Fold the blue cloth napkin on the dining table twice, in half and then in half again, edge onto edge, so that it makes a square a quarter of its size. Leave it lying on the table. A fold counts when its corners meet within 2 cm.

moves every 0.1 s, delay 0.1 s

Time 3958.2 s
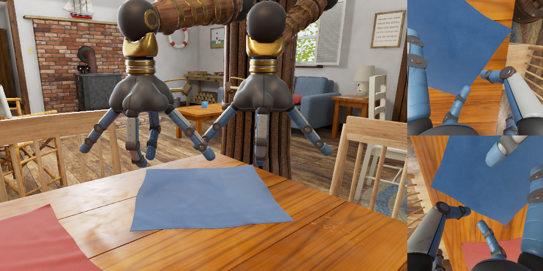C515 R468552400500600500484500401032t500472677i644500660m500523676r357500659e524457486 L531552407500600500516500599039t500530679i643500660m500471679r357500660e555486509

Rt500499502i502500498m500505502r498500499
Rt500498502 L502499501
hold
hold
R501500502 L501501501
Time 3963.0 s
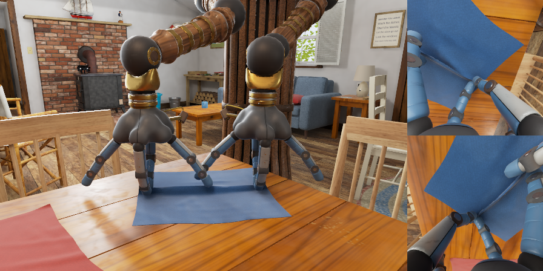C515 R468568401500600499499499400000t500492680i635500666m500510680r364500666e518466487 L531568408500600500502500600000t500505681i638500663m500488680r362500663e559490508

Ri492500505r508500505 Li492500505r508500505
Ri492500504r508500505 Li492500505r508500505
Ri493500504r508500505 Li492500505r508500505
R501502502t500513493i494500503m500483490r508500504 L502501501t500486492m500519489
R501494502t500519488i497500502m500473482r504500502 L502494501t500479487i495500503m500528481r505500503
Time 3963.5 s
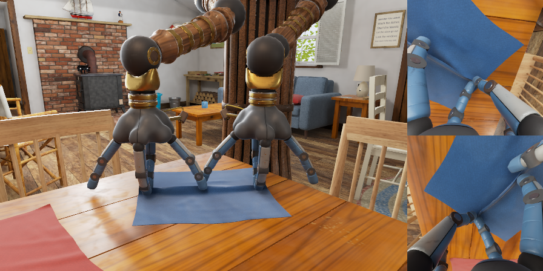C515 R468568401500600500499500400000t500492680i623500672m500510680r376500674e518466487 L531568408500600500502500600000t500505681i627500671m500488680r373500671e559490509

R500486502t500523485i497500502m500468477r503500501 L502485501t500475484i494500504m500533476r506500504
R500477502i496500502r503500501 L502477502i493500504r507500504
R500473502i495500503r504500502 L502474503499500499500i493500503m500533476r507500503
R501474501 L503476502i495500502r505500502
R500480501r502500501 L502481501
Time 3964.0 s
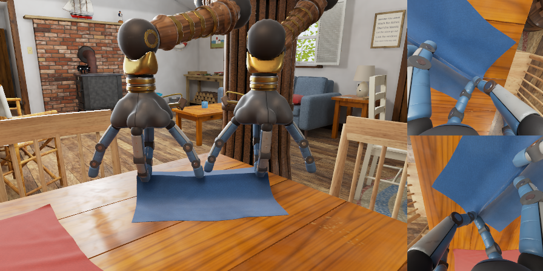C515 R468559401500600499499499400000t500492680i618500676m500510679r383500676e522462487 L532559408500600499502501600000t500505681i617500676m500488680r383500676e556490511

R500489501 L501490500
L501497501
Ri499500500
hold
hold
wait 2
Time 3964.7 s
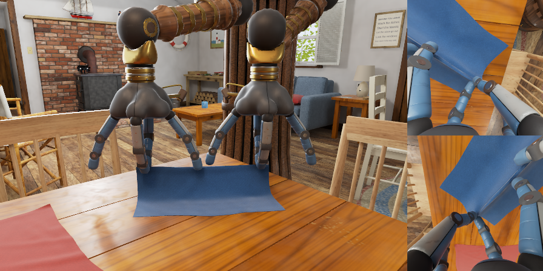C515 R467555401500600500499500400000t500492680i615500677m500510680r384500677e524460487 L532555408501600500502500600000t500505681i616500677m500488680r384500677e556489511

R501499502
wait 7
R502489497e491493497 L502490497
R502479492 L502480492
R502470488 L502471488
R503466486501500501500 L503467486501500500500
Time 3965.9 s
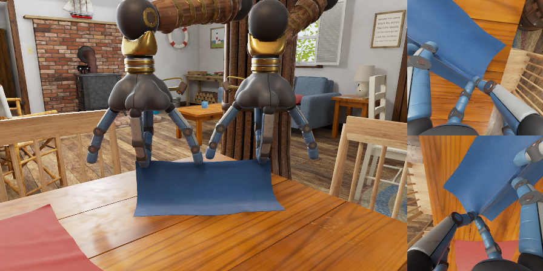C515 R468550398500600500499500400000t500492680i615500677m500510679r384500677e523457486 L532550405500600500502500600000t500505681i616500677m500488680r384500677e556486509

R503463485 L504463484
R502463485500500500500 L504464485500500501500
R502464487e477482496 L503465487
R502468491e480483497 L503468491
R501483503498500500500 L501483503498500500500
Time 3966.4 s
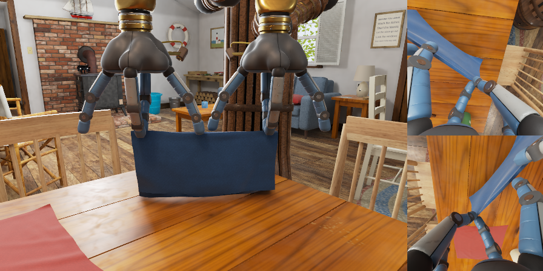C515 R469532390500600501498501400000t500492680i615500677m500510679r384500677e516447483 L533532397500600500502500600000t500505681i616500677m500488680r384500677e557473499

R500500515496500500500 L500501515497500500500e490513516
R500514525495500499500 L499515525495500499500
R499521531494500499500 L498522530493500499500
R498525532492500500500 L497527533492500499500
R498524531491500500500e530511510 L498527532491500498500
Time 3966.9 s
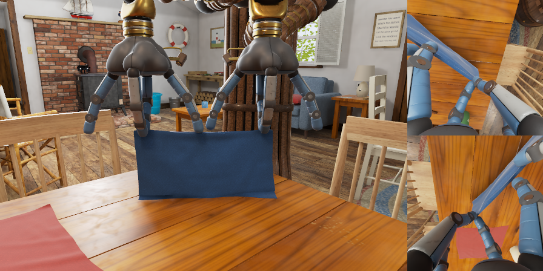C515 R468535400502600491498491400000t500492680i615500677m500510680r384500677e531447486 L532535407500600491502509600000t500505681i616500677m500488680r384500677e551484512

R498526531491500500500e524510509 L498527531491500498500
R498526531491500500500 L498527531491500499500
R498527531491500500500 L498527530491500499500
R498527530491500500500 L498527530491500498500
R498527530492501499500e510515507 L498527530491500499500e515532539
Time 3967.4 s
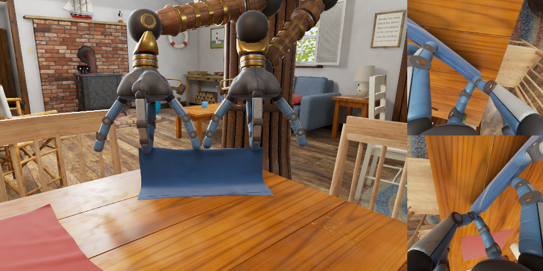C515 R466550416503596473498473404000t500492680i615500677m500510680r384500677e547453492 L530550423502596473502527596000t500505681i616500677m500488680r384500677e553508537

R498525529492501499500e508515507 L498527529491500499500
R498522528493500500500e506517507 L498524528493500499500
R498519526494500500500e503517506 L499520525495500499500
R499514519496500500500e501512504 L499514519496500499500m500529479
R499510513498500500500 L500509513497500500500
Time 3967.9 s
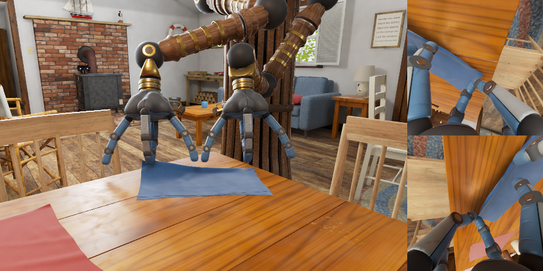C515 R464563430504592460497460408000t500493680i615500677m500510680r384500677e552462496 L529563437504591460503540592000t500503680i616500677m500492678r384500677e563525558

R500503507 L500504507
R501500503 Lt500482487m500526483
Lt500483486i501500500m500525483r499500500
Lt500483486i502500499r498500499
Lt500484487i498500501m499523484r502500501
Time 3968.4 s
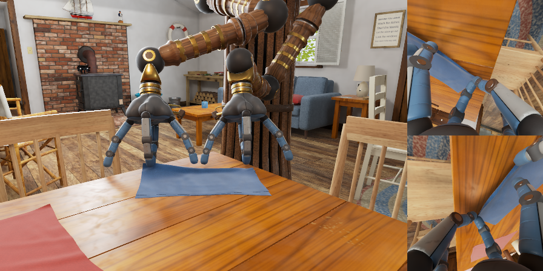C515 R464565432504591459497459409000t500493680i615500677m500510680r384500677e553464497 L529565439504591458503542591000t500506680i617500677m501493678r383500677e566528561

R501499501499500500500 Lt500488491i491500504m500515489r509500504
Rt500519487i503500499m500472480r497500499 Lt500491492i495500502m500511491r505500502
Rt500502494i513500493m500491490r486500492 Lt500503497i512500494m500498497r488500494
Rt500484500i525500485m500516500r476500485 Lt500515501i526500486m500484502r474500486
Rt500479501m500523501r478500486 Lt500519501i526500485m500479504r474500485
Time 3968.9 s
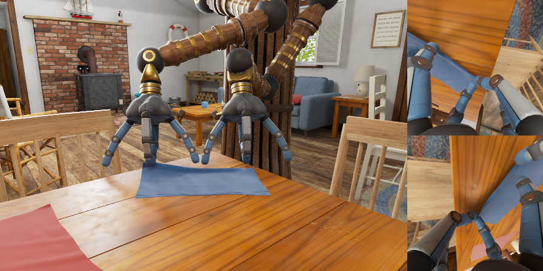C515 R464565432504591458497458409000t500491678i623500673m500510678r377500673e553464497 L529565439504591458503542591000t500510677i619500676m500493674r381500676e566528561

Rt500480501i514500490m500525503r485500490 Li519500487r481500487
Rt500487500i509500493m500513501r491500493 Lt500507500i512500490m500491502r488500490
Rt500494500 Lt500501500
Lm499500500
Ri502500499r497500497 Lt500499500
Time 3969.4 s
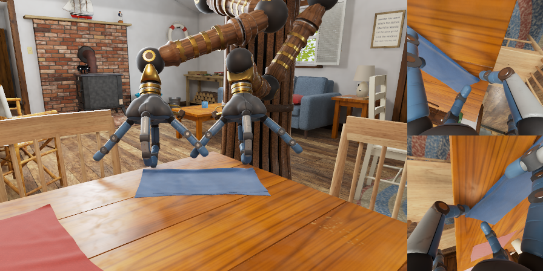C515 R464565432504591458497458409046t500467679i645500658m500533679r356500660e553464497 L529565439504591458503542591034t500527679i645500658m500473679r355500658e566528561

Rr497500497 Lm500501500e505502494
Rt500501500 Lt500499500e510504491
L502500500e510504491
R501496502r496500496 L504497502t500499500m500501500e508504493
R500489505 L509490506m500501500
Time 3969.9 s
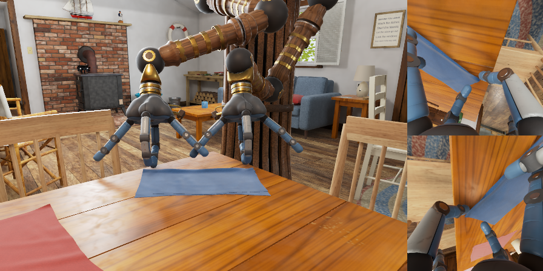C515 R464565432504591458497458409045t500468679i645500659m500533679r357500660e553464497 L529565439505591458503542591032t500525679i646500657m500474679r354500657e570529559

R501482507501501500500i502500498 L517482508501500500500e509504498
R504476506503504499500 L527476507502500500500e509503495
R509477501508508498500 L537478500505500501500
R515483493513514498500 L544484490509500501500
R517488487516518498500 L548488482512500501500
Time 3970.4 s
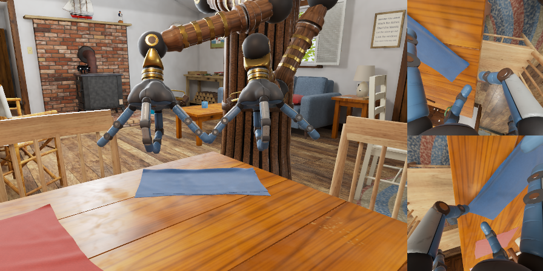C515 R466555434502594465488466407045t500468679i644500659m500533679r357500660e556457497 L542555441503593463503537593030t500525679i646500657m500475679r354500657e575532557

R518489484517520497500e494480493 L550490479512499501500
R517490485517520497500e489485492 L549489479512499501500
R518490486517519498500e484494491 L547489480512499500500
R518491487513520498500e486498493 L544490480510500500500
R519495490506523499500e495498497 L540492480506500500500
